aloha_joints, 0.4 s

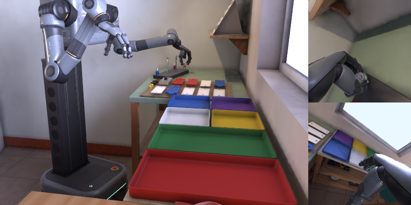R joints 11 18 -3 143 14 -115 20, 454 -247 1042, 0 0 -100, 100 0 0, 96, tips 17 -13 122, 29 106 123, 6 107 125, -18 107 121. L joints -16 39 27 103 19 -73 42, 381 665 876, 0 0 -100, -53 -85 0, 29, tips 17 -23 123, 25 -68 125, 6 -70 124, -14 -43 56. Torso joints 666. Base. Camera 1195 -1297 1198, -46 85 -28, 88 48 0
[-0.288, 0.680, 0.479, 1.792, 0.336, -1.279, 0.729, 0.30, 0.017, -0.023, 0.123, 0.025, -0.068, 0.125, 0.006, -0.070, 0.124, -0.014, -0.043, 0.056, 0.199, 0.314, -0.051, 2.502, 0.252, -2.009, 0.346, 1.00, 0.017, -0.013, 0.122, 0.029, 0.106, 0.123, 0.006, 0.107, 0.125, -0.018, 0.107, 0.121, 0.666, 0.000, 0.000, 0.000]

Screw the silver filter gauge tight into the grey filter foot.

[-0.282, 0.679, 0.468, 1.782, 0.326, -1.277, 0.732, 0.15, 0.020, -0.047, 0.116, 0.024, -0.055, 0.121, 0.006, -0.058, 0.120, -0.013, -0.043, 0.056, 0.198, 0.314, -0.050, 2.503, 0.252, -2.009, 0.345, 1.00, 0.017, -0.013, 0.122, 0.029, 0.106, 0.124, 0.006, 0.107, 0.125, -0.018, 0.107, 0.121, 0.666, 0.000, 0.000, 0.000]
